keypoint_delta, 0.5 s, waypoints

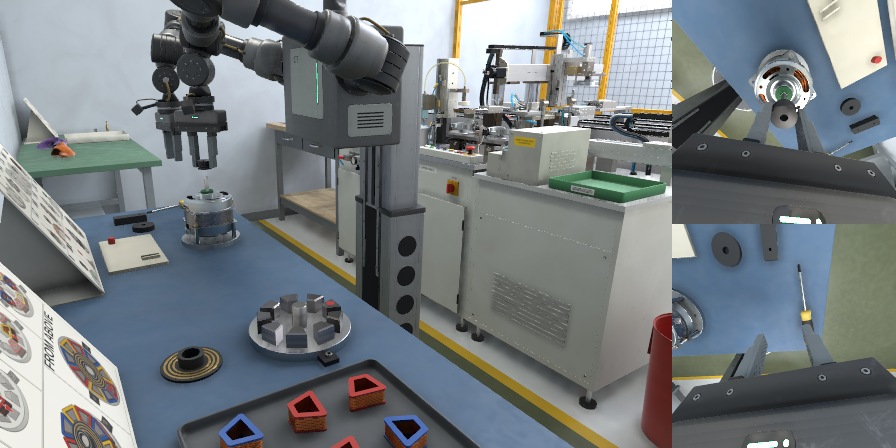R -467 217 1375, 0 100 -1, -64 0 77, 50. L -314 195 1131, 0 100 0, -97 0 25, 33. Base. Camera 390, 0 30 96, 100 1 0

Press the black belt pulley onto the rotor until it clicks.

R499500500502500500502500500 L502522499531500491468500507 B500500500
